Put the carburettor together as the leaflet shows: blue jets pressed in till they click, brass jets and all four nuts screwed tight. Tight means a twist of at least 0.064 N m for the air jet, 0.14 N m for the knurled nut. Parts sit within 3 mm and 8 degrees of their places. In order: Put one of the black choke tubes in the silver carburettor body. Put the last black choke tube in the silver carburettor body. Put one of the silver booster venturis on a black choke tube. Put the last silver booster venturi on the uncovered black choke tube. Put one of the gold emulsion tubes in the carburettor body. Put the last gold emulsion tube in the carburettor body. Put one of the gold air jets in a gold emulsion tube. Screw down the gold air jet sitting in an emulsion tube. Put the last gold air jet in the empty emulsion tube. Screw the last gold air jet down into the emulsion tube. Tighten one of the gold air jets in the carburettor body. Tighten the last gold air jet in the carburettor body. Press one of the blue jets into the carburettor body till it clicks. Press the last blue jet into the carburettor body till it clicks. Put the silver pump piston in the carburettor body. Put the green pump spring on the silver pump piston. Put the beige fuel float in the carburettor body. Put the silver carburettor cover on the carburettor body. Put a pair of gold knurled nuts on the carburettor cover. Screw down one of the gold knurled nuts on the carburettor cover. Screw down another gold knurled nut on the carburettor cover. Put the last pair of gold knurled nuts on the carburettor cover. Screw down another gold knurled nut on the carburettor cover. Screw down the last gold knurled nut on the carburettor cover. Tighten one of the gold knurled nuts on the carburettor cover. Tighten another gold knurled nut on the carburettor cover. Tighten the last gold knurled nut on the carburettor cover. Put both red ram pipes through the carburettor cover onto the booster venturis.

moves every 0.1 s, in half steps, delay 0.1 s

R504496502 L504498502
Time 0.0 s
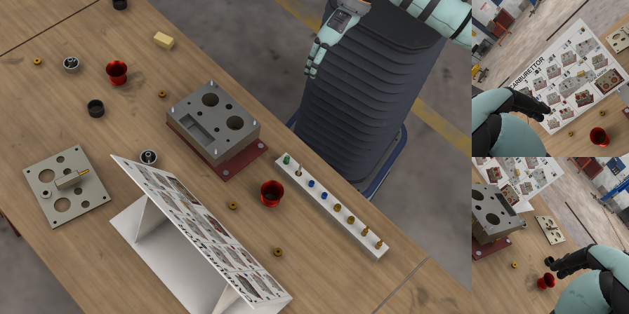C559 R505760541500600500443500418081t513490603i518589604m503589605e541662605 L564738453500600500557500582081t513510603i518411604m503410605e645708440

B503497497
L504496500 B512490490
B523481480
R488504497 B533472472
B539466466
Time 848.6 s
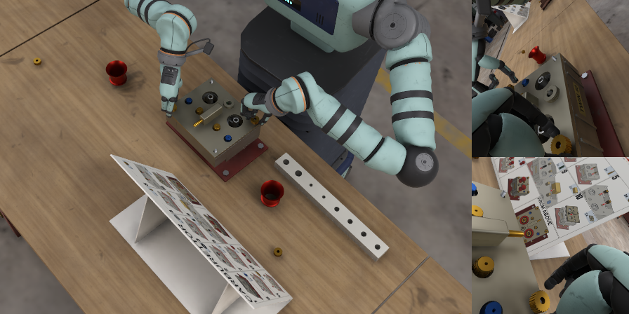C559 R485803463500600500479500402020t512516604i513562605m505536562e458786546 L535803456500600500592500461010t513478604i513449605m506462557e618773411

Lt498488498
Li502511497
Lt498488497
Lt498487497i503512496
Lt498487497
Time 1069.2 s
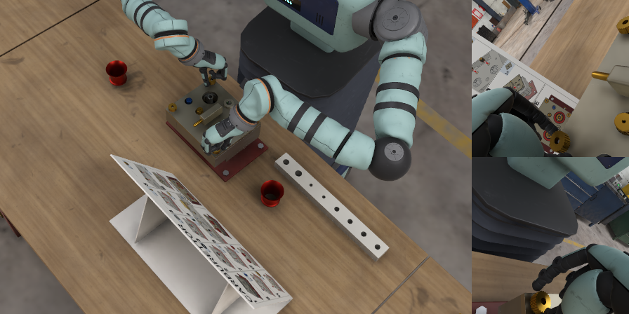C559 R510803484500600500600500506007t500525605i525552605m506537563e458785541 L513803435500600500591501542013t512479604i513442605m505464562e600763409

Rt511495500i490505500
Rt499501500i501500500
Rt502500500i498501500
Rt504500499i497502500
hold
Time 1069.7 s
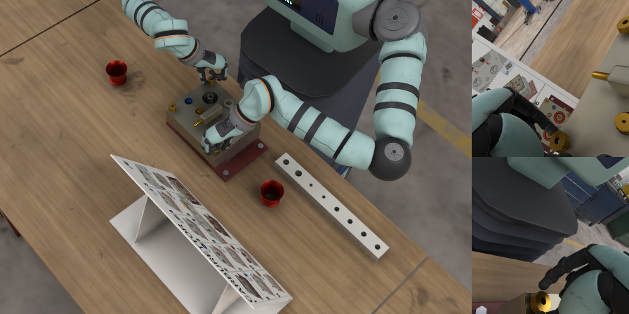C559 R510803484500600500600500506013t507521605i518557605m506537563e458785541 L513803435500600500591501542013t512479604i513442605m505464562e600763409

Rt504509499i495498500
Rt502506500i498497500
Ri499496500
Rt500498500i500495500
Ri500495500
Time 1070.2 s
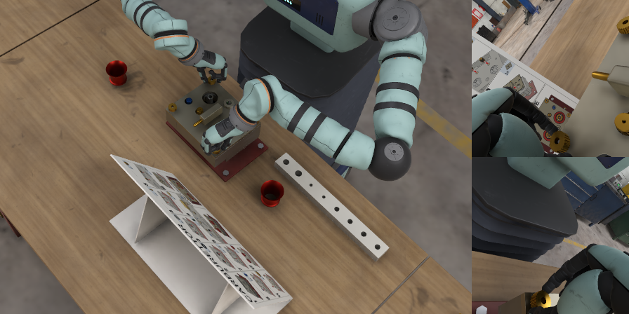C559 R509803484500600500600500506009t513524605i513555605m506537562e458785541 L513803435500600500591500542013t512479604i513442605m505464562e600763409

Ri500495500
Ri500494500
Rt501504499i501497499
Rt501508498i501494498m500500499
Rt501512497i502491496m500500497
hold
Rm500500497
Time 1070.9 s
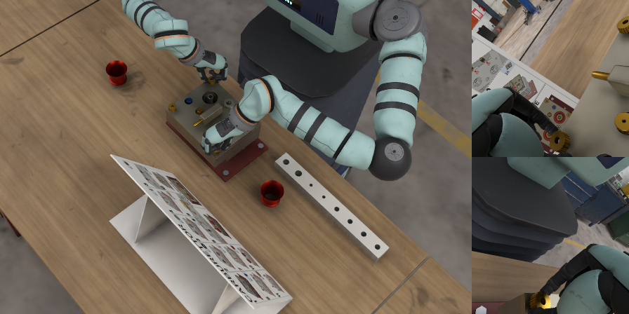C559 R510803484500600500600500506007t513524604i514551605m506537560e458785541 L513803435500600500591501542013t512479604i513442605m505464562e600763409

Rm500500497
hold
Rm500500497
hold
hold
Rm500500498
hold
hold
Rm500501498
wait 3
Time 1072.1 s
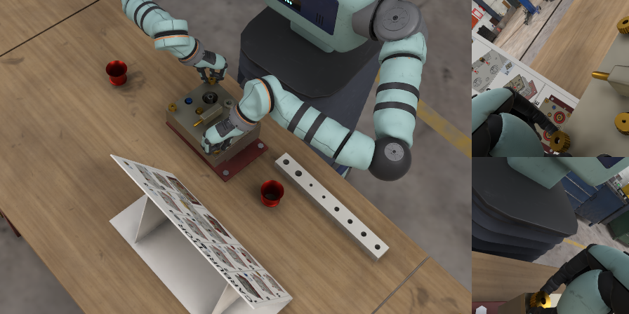C559 R510803484500600500600500506007t513524604i514551605m506538553e458785541 L513803435500600500591501542013t512479604i513442605m505464562e600763409

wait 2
Rt501505499i501496499m500500501
Rt500496500i500504500m500500502
Rt498495500i501505500
Rt494497500i505503500m500500502
Rt490501500i510499500m500500502
Rt488505500i511495500
Rt492507500i508493500m500500502
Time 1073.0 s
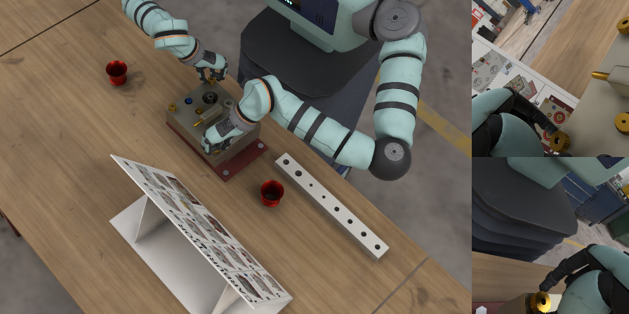C559 R510803484500600500600500506012t505521604i521554605m506538556e458785541 L513803435500600500591501542013t512479604i513442605m505464562e600763409

Rt499508500i501492499
Rt506510499i495490497
Rt509511499i493489497m500500501
Rt509506500i495492498
Rt509506499i496493497
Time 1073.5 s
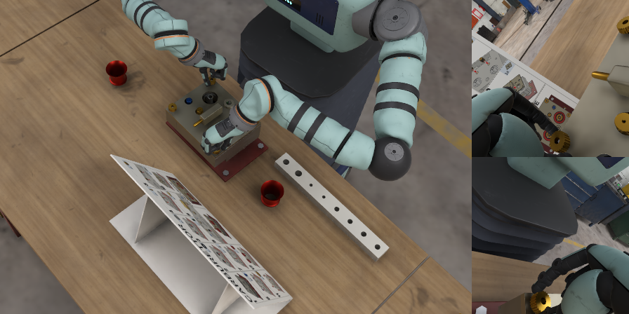C559 R510803484500600500600500506000t503529605i523546605m506538558e458785541 L513803435500600500591501542013t512479604i513442605m505464562e600763409

Ri496493497
Rt509507498i495493496
Rt510507497i495493496
Rt511508497i495492496
Rm500500501
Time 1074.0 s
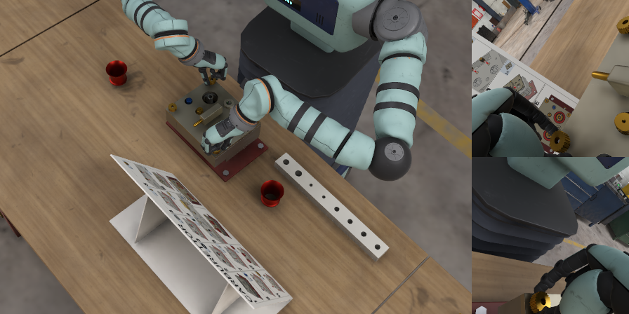C559 R510803484500600500600500506004t506526604i519548605m506538558e458785541 L513803435500600500591501542013t512479604i513442605m505464562e600763409

Rt509510497i496491497
Rt508511497
Rt504499500i498502500
Rt502496500i499504500
Rt501496500i500504500
